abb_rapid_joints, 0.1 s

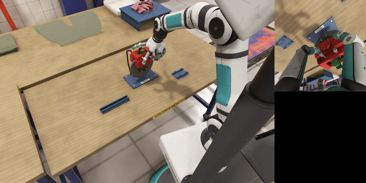R joints -4 19 102 5 42 -14, 653 61 222, 29 8 -95, 92 24 30, 150, tips 0 -16 146, 66 -22 147, 69 94 130, -69 95 130, -57 -18 147. Torso joints 625. Base. Camera -167 412 892, 64 -20 -74, -32 -95 -2
MoveAbsJ [-4.3,18.9,101.6,5.1,42.2,-13.8], vmax, fine, tool0;
g_MoveTo 150.2;
Set_thumb [0.0,-15.7,146.3];
Set_index [65.7,-21.6,146.8];
Set_middle [68.6,94.5,129.6];
Set_ring [-68.5,94.6,129.7];
Set_little [-57.0,-18.3,146.9];
Set_torso [625.2];
Set_base [0.0,0.0,0.0];

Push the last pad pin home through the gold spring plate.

MoveAbsJ [-4.3,19.1,101.2,5.1,42.4,-13.8], vmax, fine, tool0;
Set_thumb [0.0,-15.6,146.3];
Set_index [65.4,-21.5,147.3];
Set_middle [68.4,94.3,129.9];
Set_ring [-68.6,94.9,129.5];
Set_little [-56.6,-18.0,147.0];
